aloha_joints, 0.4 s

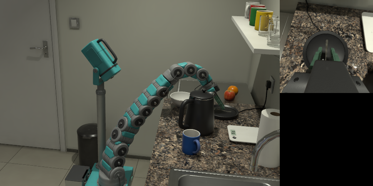R joints -42 10 8 3 -32 34 14, 665 171 958, 59 0 -81, 0 -100 0, 30. Torso joints 208. Camera 451 -1641 1722, -14 92 -37, 99 15 2
[-0.741, 0.169, 0.138, 0.056, -0.559, 0.585, 0.248, 0.38, 0.208]

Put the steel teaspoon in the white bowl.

[-0.741, 0.163, 0.147, 0.076, -0.557, 0.570, 0.271, 0.00, 0.208]
